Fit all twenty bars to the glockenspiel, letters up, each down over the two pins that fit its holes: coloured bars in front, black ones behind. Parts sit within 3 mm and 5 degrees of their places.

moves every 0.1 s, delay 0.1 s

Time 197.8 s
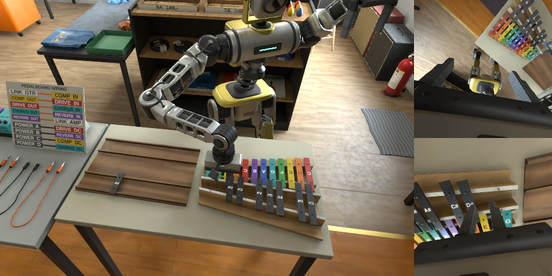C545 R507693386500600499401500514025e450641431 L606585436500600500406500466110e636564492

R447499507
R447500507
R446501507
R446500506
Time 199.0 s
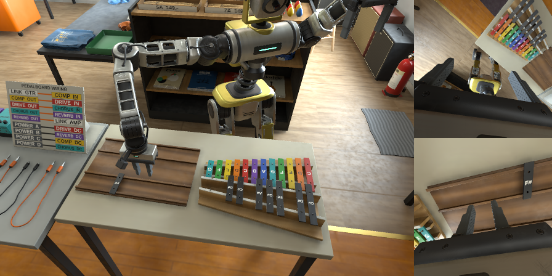C545 R438693395500600500401500515032e426617463 L606585436500600500406500466110e636564492

R449510506
R454520506
R465528505
R479530503
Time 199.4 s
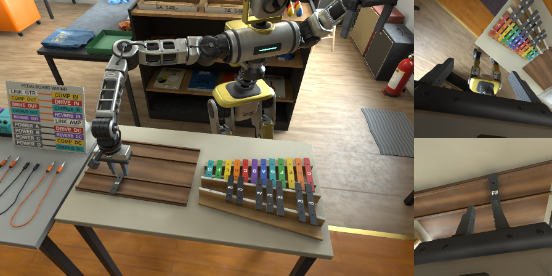C545 R417697397501600499401501515032e426617464 L606585436500600500406500466110e636564492

R491527501
R498521500
R500513500
hold
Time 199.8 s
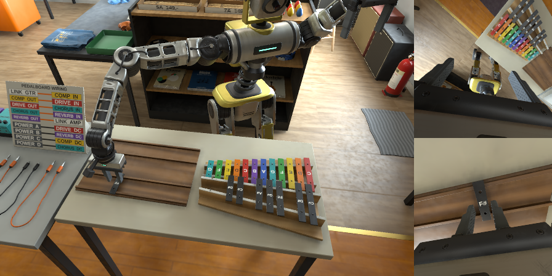C545 R411708398500600500401500515032e427621461 L606585436500600500406500466110e636564492

hold
R500500500
hold
R500501500
R501504501
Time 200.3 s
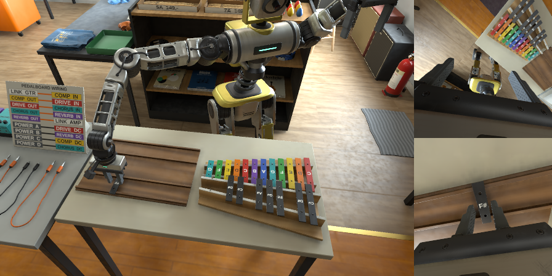C545 R411710398500600499401500515032e427621460 L606585436500600500406500466110e636564492

R501507502
R501508501
R500507499
R500505499
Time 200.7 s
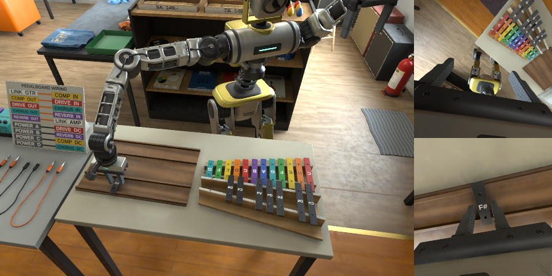C545 R411712398500600499401500515032e427622460 L606585436500600500406500466110e636564492

R500503500
hold
hold
R500500500500500500468
hold
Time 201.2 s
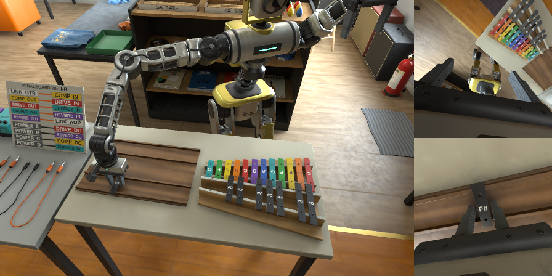C545 R411713398500600499401500515032e427623459 L606585436500600500406500466110e636564492

hold
hold
hold
R501493500
R502484500
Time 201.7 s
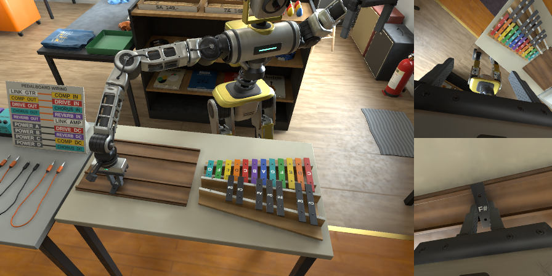C545 R411713398500600500401500515021e427623459 L606585436500600500406500466110e636564492

R504471499
R509460499
R521457497
R534462496
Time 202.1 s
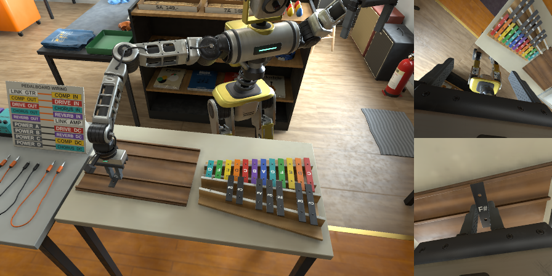C545 R414700398500600499401500515021e426618463 L606585436500600500406500466110e636564492

R545474494
R552487493
R556497493
R557500494
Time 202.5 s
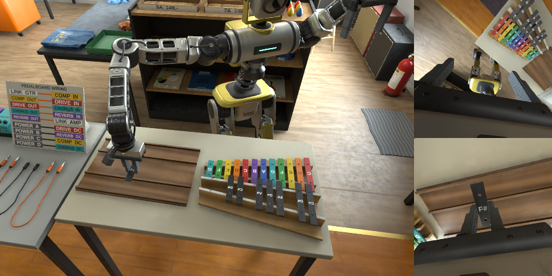C545 R434690396500600499401500515021e426615465 L606585436500600500406500466110e636564492

R556499495
R557498495500499500500
R556499494
R555500494
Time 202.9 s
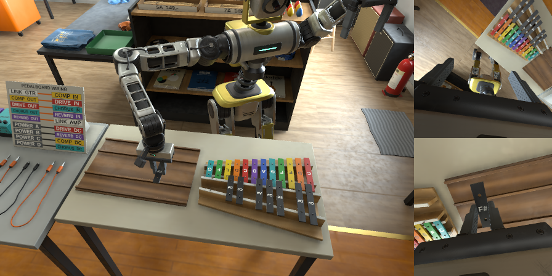C545 R458690394499600499401499514021e427620459 L606585436500600500406500466110e636564492

R556501493
R557501492e519524468
R556503493e523522467
R552504493500499499500e525520469
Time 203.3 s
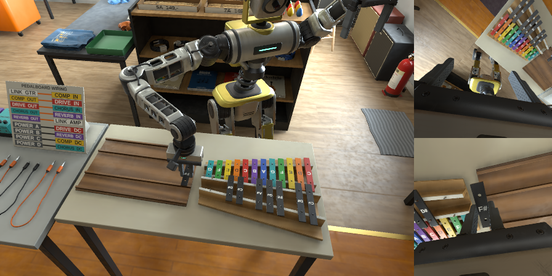C545 R482691391500600499401500514021e433631447 L606585436500600500406500466110e636564492

R544509495
R534513496
R521514498
R509513500
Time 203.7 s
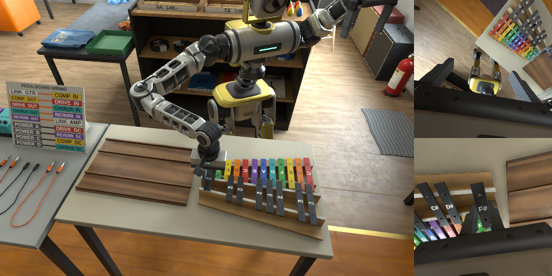C545 R499695389500600500401500513021e443639437 L606585436500600500406500466110e636564492

R502508500
hold
hold
R500500500
hold
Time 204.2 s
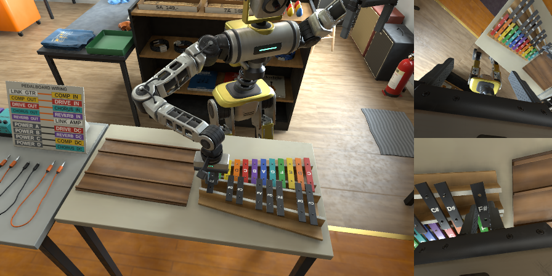C545 R500698389500600500401500514021e445641436 L606585436500600500406500466110e636564492

R500501500
R499502500
R499503500
R500504501
R501505501
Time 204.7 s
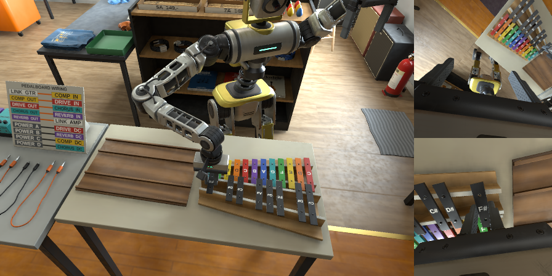C545 R500699389500600500401500514021e445641436 L606585436500600500406500466110e636564492

R501506500
R500506500
R500505500
R500503500
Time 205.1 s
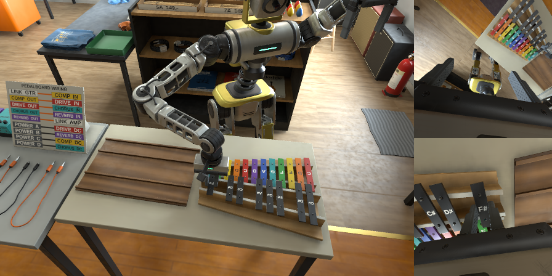C545 R500701389500600500401500514021e445642436 L606585436500600500406500466110e636564492

hold
hold
R500501500501500500514
R500501500501500500507
R500501500500500500500
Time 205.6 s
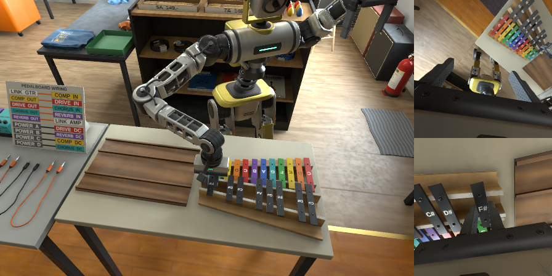C545 R500702389500600500401500514032e445642436 L606585436500600500406500466110e636564492

hold
R500497500
R500491500
R500482501
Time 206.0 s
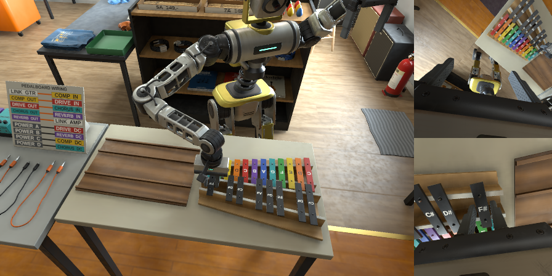C545 R500702389500600500401500514028e445642436 L606585436500600500406500466110e636564492

R500470503
R500462508500500500540
R499460517500500500540
R499462526500500500540
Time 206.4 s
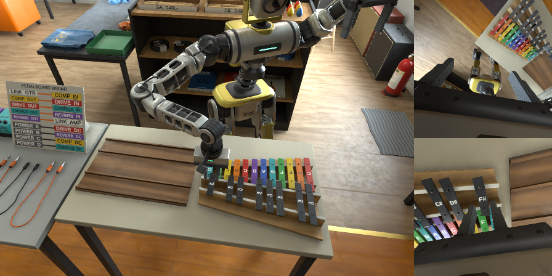C545 R500690391500600500401500514036e444639436 L606585436500600500406500466110e636564492

R499468532501500500540
R499476533501500501540
R499483529500500500512
R499487523
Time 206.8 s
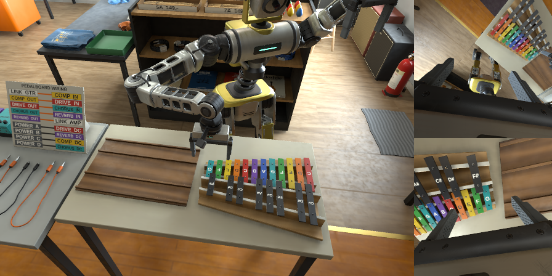C545 R500676403500600499401500513108e439633440 L606585436500600500406500466110e636564492

R500491516501500500500
R501494509
R500498504
hold
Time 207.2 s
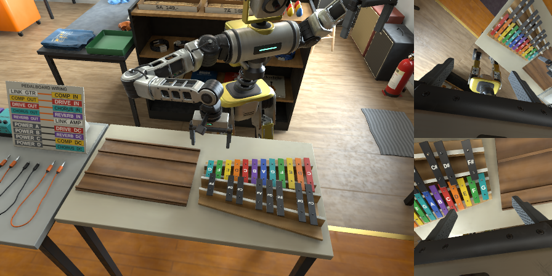C545 R500672410500600500401500513110e436630443 L606585436500600500406500466110e636564492

hold
hold
hold
hold
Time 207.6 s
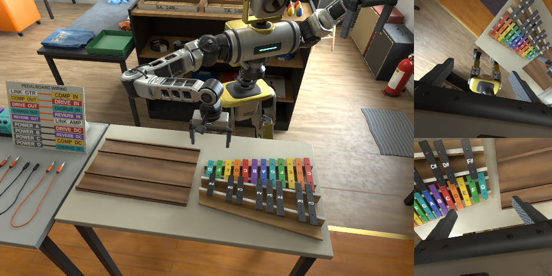C545 R499672411500600500401500514110e436630443 L606585436500600500406500466110e636564492

hold
hold
hold
hold
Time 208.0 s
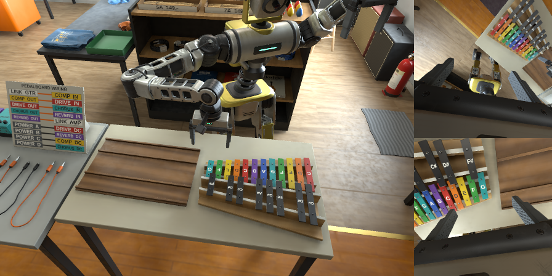C545 R499672411500600500401500513110e436630443 L606585436500600500406500466110e636564492

done
